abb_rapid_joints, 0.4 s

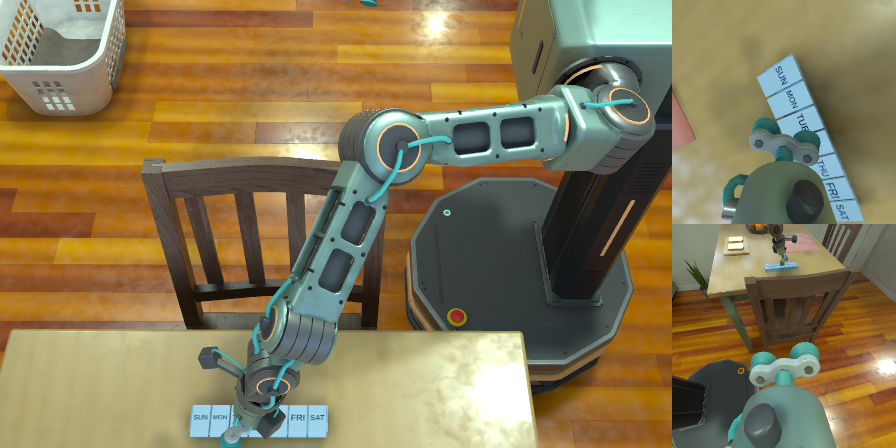R joints 143 53 42 134 10 -13 88, 431 -101 249, 20 80 -57, 97 -8 23, 40. L joints 107 13 -53 72 -43 -10 136, 605 604 32, 31 18 -93, -61 -71 -35, 40. Torso joints 557. Camera 458 958 1131, 0 -55 -83, -100 -1 0
T_ROB_R: MoveAbsJ [142.9,52.7,41.7,134.3,10.2,-13.5,87.8], vmax, fine, tool0;
T_ROB_R: g_MoveTo 40.0;
T_ROB_L: MoveAbsJ [107.5,12.9,-52.5,71.7,-43.1,-10.0,136.2], vmax, fine, tool0;
T_ROB_L: g_MoveTo 40.0;
Set_torso [557.3];

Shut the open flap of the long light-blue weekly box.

T_ROB_R: MoveAbsJ [142.8,52.8,41.6,134.4,10.2,-13.3,87.6], vmax, fine, tool0;
T_ROB_L: MoveAbsJ [109.2,10.9,-55.1,74.8,-45.2,-9.2,136.1], vmax, fine, tool0;
Set_torso [558.4];
